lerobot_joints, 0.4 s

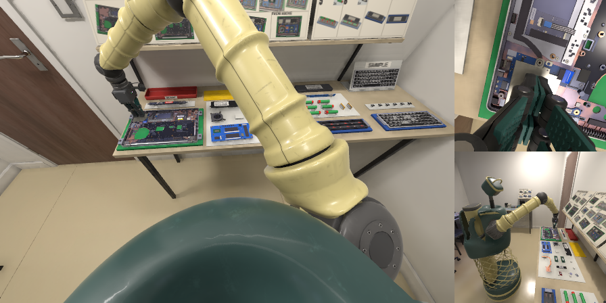R joints 123 -4 33 73 -31 -57 -28, 857 91 39, 0 0 -100, -93 38 0, 0. Torso joints 505. Base. Head -27 54. Camera 116 -33 540, 53 -27 -81, -45 -89 0
{"j1.pos": 122.7, "j2.pos": -4.0, "j3.pos": 33.2, "j4.pos": 73.4, "j5.pos": -31.0, "j6.pos": -57.4, "j7.pos": -27.5, "grip.pos": 0, "t1.pos": 505.2, "forward.pos": 0.0, "left.pos": 0.0, "turn_left.pos": 0.0, "pan.pos": -27.0, "tilt.pos": 53.8}

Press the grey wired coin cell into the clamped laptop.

{"j1.pos": 127.4, "j2.pos": 3.3, "j3.pos": 32.8, "j4.pos": 83.4, "j5.pos": -33.0, "j6.pos": -52.8, "j7.pos": -28.2, "grip.pos": 10, "t1.pos": 505.0, "forward.pos": 0.0, "left.pos": 0.0, "turn_left.pos": 0.0, "pan.pos": -27.0, "tilt.pos": 53.8}
